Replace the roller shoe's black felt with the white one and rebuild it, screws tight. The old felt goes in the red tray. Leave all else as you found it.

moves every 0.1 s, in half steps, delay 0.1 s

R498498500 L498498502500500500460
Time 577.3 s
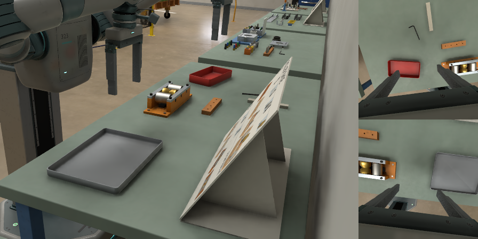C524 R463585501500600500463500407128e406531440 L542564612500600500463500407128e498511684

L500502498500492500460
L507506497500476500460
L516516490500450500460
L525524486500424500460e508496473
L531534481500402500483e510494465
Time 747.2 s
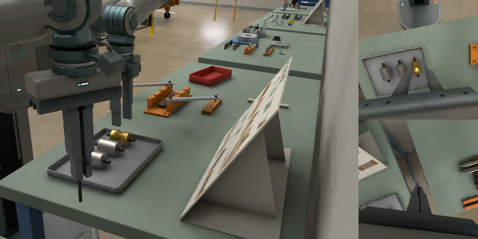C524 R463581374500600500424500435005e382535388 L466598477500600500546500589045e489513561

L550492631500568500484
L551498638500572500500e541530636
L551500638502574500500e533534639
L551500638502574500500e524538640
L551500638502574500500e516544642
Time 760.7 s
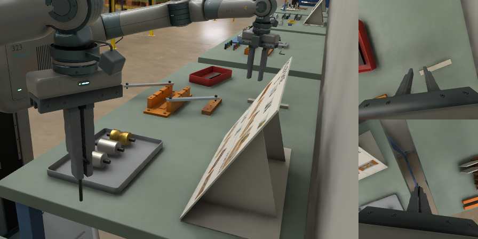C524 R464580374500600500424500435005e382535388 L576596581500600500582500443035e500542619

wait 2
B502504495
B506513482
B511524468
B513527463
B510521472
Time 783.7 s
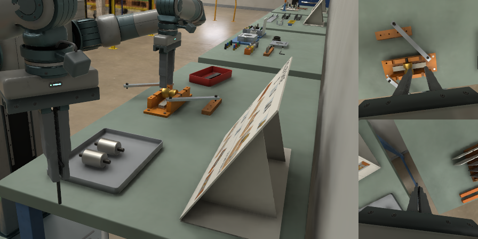C524 R455580371500600500418500443005e376535393 L490596541500600500463500407042e515542617

L446504366e513476344
L444504366e504484345
L444504366e494486347
L446504366e485490352
L446504366e477496355
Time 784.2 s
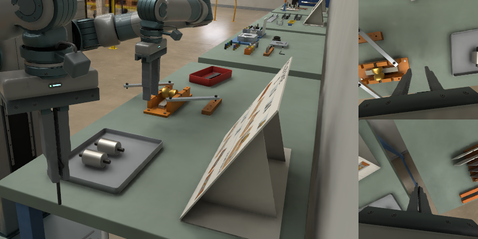C524 R455581371500600500418500443005e376535393 L479597510500600501464501407045e516536581

L447504364e468496359
L449504364498498500500
L448504366
L448504366
L450508370
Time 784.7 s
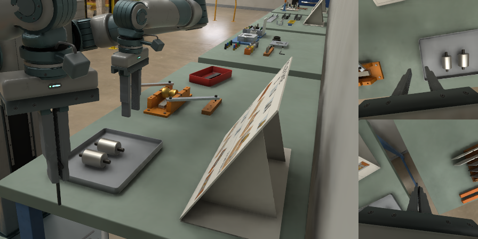C524 R455581371500600500418500443005e376535393 L467598479500600502465502406045e506536549

L457516388
L467524412
L480528446
L492526474
L499518492
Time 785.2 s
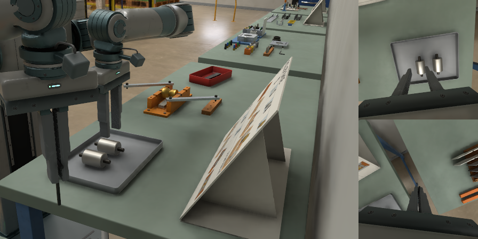C524 R455581371500600500418500443005e376535393 L459603457500600502465502406045e497539532

hold
hold
hold
hold
hold
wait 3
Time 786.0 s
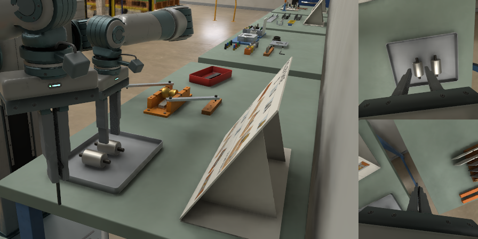C524 R455581371500600500418500443005e376535393 L459604457500600501465501406045e498540532

hold
L499498504
hold
L501498506
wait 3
L498504502
L496510501498500502500
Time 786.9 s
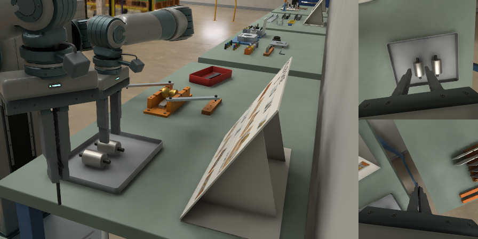C524 R455581371500600500418500443005e376535393 L460604457500600500465501406045e498540533

L496524501
L498534502e503518496
L498538502
L498532502
L497524504
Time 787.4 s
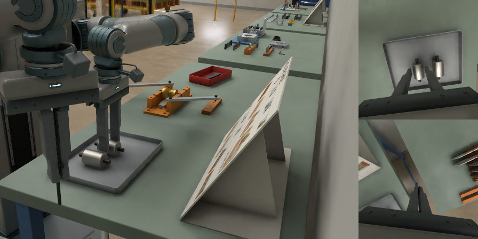C524 R455581371500600500418500443005e376535393 L459612457500600500465500406045e499544532

L499514504
hold
L500500502
hold
L500498502500500500460
L500498502500500500460
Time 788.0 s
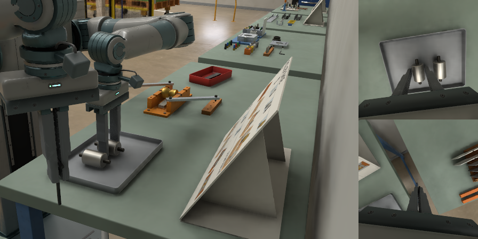C524 R455581371500600500418500443005e376535393 L459614457499600500465499406045e499545532

L500498502500500500460
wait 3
L499492504
L499484504
L499464504
L499442504
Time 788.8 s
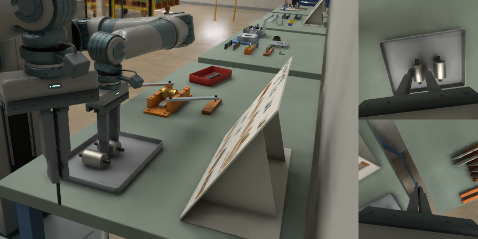C524 R455581371500600500418500443005e376535393 L459613457499600500465500406037e499544533

L503426517
L511422534
L524436565
L536456593
L542476616
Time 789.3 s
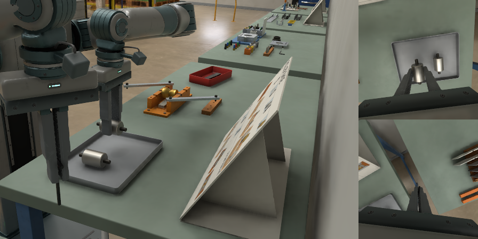C524 R455581371500600500418500443005e376535393 L462599464500600499465499406037e503536542

L547486627e555496614
L548490631e550498619
L550490633e545502627
L550492633502502498500e538506628
L550492633e532510631
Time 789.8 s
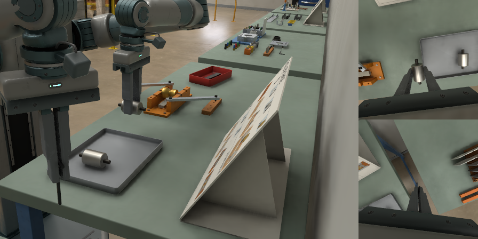C524 R455581371500600500418500443005e376535393 L472597492500600499465499406037e514536570

L550492633e525512636
L550490633e518516643
L550492633e509518645
L548492633e501520648
L550492633e491520648
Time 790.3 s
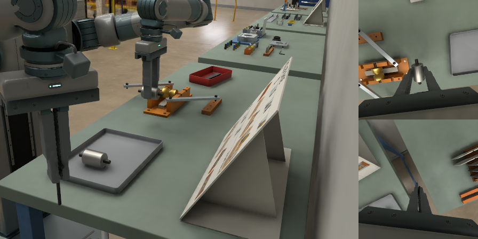C524 R455581371500600500418500443005e376535393 L483595522500600499464499407037e517539603

L550492633e482526651
L550492633e472530648
L548492631e464530640
L547496627e457532633
L542502616e455534620
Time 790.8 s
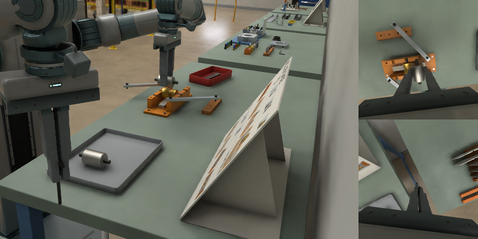C524 R455581371500600500418500443005e376535393 L495594551500600499464499407037e510545636

L534516592e461536591
L522530564e472534564
L513536534e484526536
L506530515e494518515
L499516504e499508504
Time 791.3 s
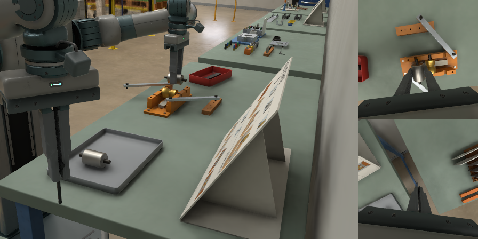C524 R455580371500600500418500443005e376535393 L501600568500600500464500407037e503552651

Le502502500
hold
hold
hold
hold
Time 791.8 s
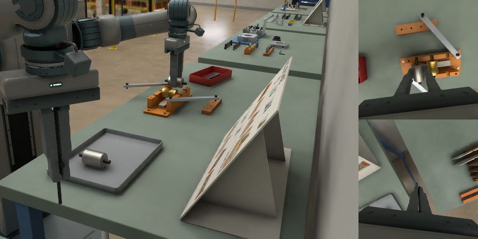C524 R455581371500600500418500443005e376535393 L501602568500600500464500407037e503552651

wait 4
L498496500
L496496497
hold
hold
hold
L498496502
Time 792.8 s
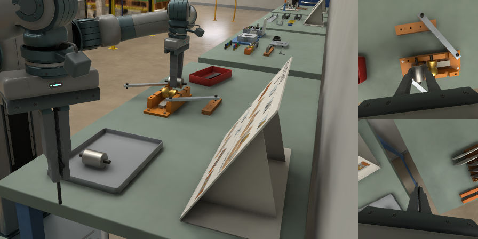C524 R455581371500600500418500443005e376535393 L501602568500600500464500407037e503552651

L498498502
L498506502500502500500
L497512504
L498518502
L500520502
L500520500
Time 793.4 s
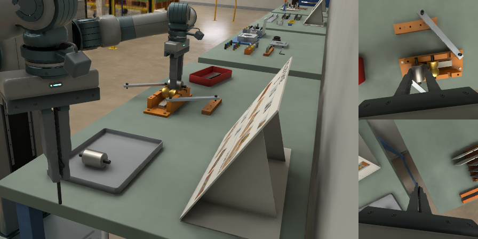C524 R455580371500600500418500443005e376535393 L501606568500600500463500407037e503553651

L498516502
L498510502
L496506499
hold
L498498500
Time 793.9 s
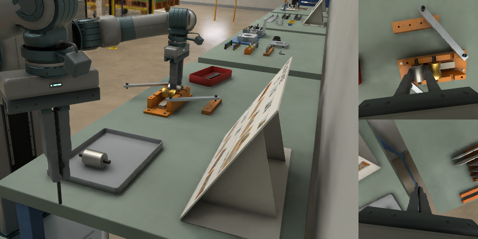C524 R455580371500600500418500443005e376535393 L501609568500600500463500407037e503555652

hold
hold
L498494500
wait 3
L498498500500500500510
L498498500500500500505
hold
hold
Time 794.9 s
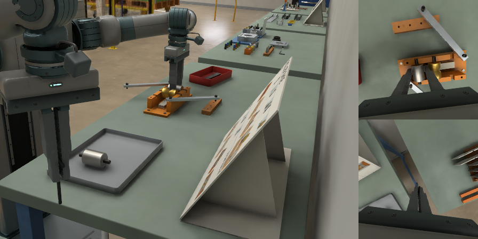C524 R455580371500600500418500443005e376535393 L501609568500600500463500407042e503555652

hold
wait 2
L498490502
L498480502
L498460500
L497444495
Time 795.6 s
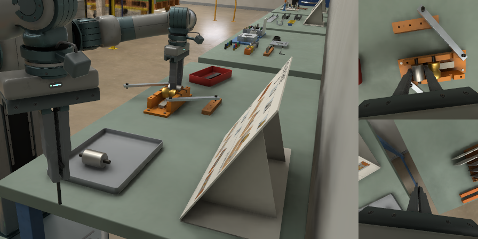C524 R455581371500600500418500443005e376535393 L501607568500600500463500407042e503554651

L490436476
L479442454
L466460420e543464408
L454480391e549460380
L447494372e551466356
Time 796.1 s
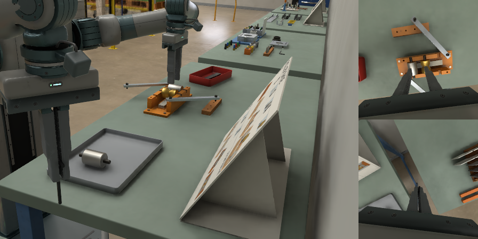C524 R455580371500600500418500443005e376535393 L498596561500600500463500407042e507549642

L443500363500500500503e545470343
L443502363e535474344
L443502363e522474339
L443504363e513484342
L443502361e501486340
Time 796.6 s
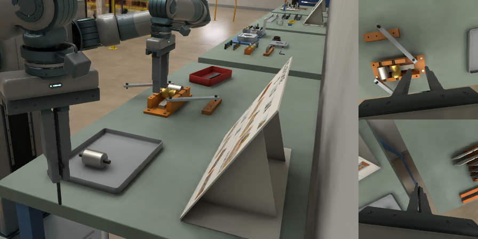C524 R455581371500600500418500443005e376535393 L485596527500600501464501407045e517540600

L445502362e492488347
L445502362e481488351
L445504364496498499500
L445504364
L445504364
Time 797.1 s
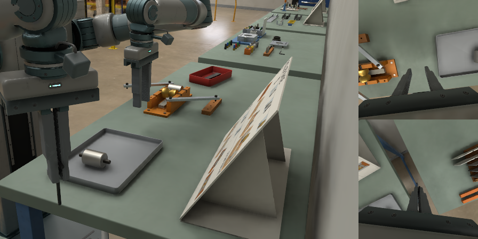C524 R455581371500600500418500443005e376535393 L473597495500600501464501407045e513537565

L445502364
L445502364
L447502364e431502374
L447502364e424500381
L450504369
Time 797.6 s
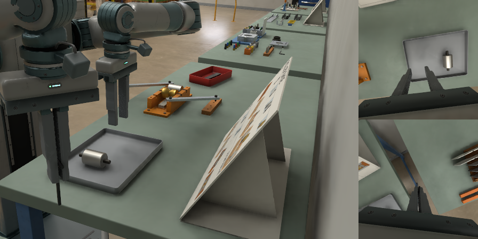C524 R455581371500600500418500443005e376535393 L461598464500600501464501407045e499537535

L455514386
L466524408
L481528442
L493526470
L499516492
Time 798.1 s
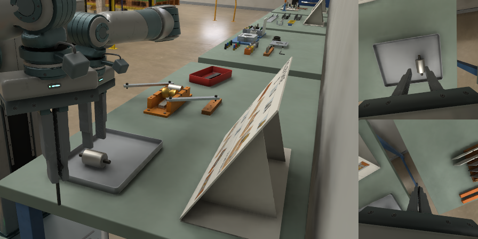C524 R455581371500600500418500443005e376535393 L452603442500600501464501407045e487540519

hold
hold
hold
hold
hold
hold
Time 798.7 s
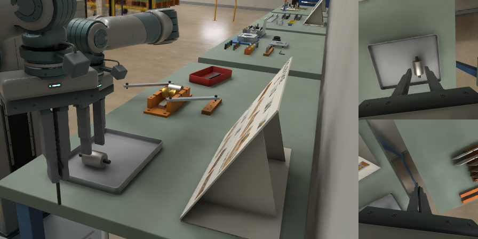C524 R455581371500600500418500443005e376535393 L452604441500600500464500407045e487541519

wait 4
L501498504
hold
hold
L499498504
hold
hold
L500504502
L500512502
L500526500502500502500
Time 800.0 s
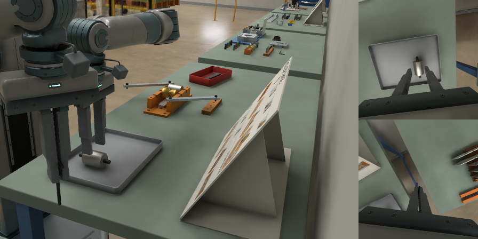C524 R455581371500600500418500443005e376535393 L453604441500600500464500407045e487541519

L500534500
L500536502
L500532502
L499524504
L500516502
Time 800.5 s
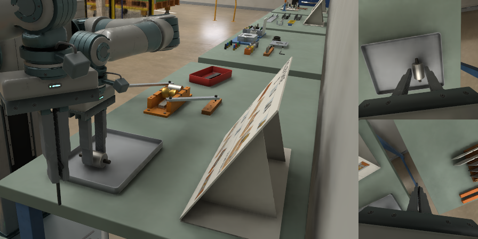C524 R455581371500600500418500443005e376535393 L453612441499600501464500407045e488546519

hold
hold
L499498504
L499498504500500500460
L499498504500500500460
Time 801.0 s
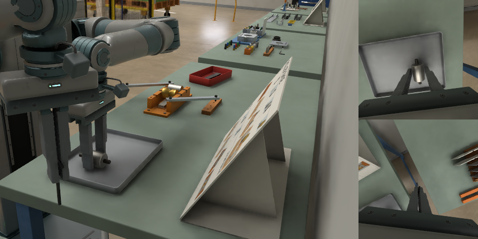C524 R455581371500600500418500443005e376535393 L453614441499600501464500407041e488547519

L500498502500500500460
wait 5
L500492502
L500484502
L499462504
L499440506
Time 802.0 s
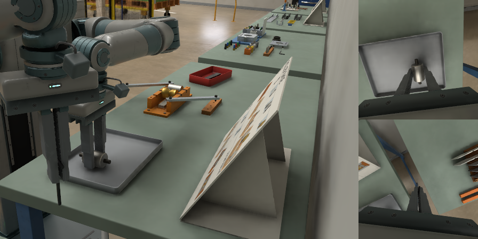C524 R455581371500600500418500443005e376535393 L453613441499600501464501407037e488546519

L504422515
L510414526
L526430553
L540452581
L554474606
